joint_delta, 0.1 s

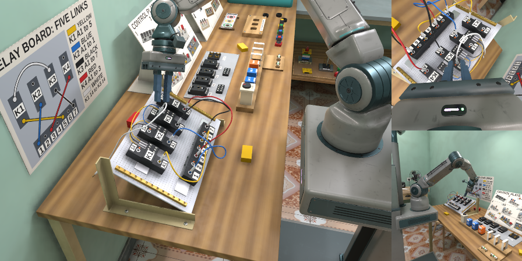R joints 49 49 60 98 -11 56 -131, 567 30 180, -6 52 -85, 67 65 35, 17. Torso joints 528. Base. Camera 280 762 708, 20 -74 -64, -97 -25 -1

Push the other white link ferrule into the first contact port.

R516409520531479488507500 B500500500
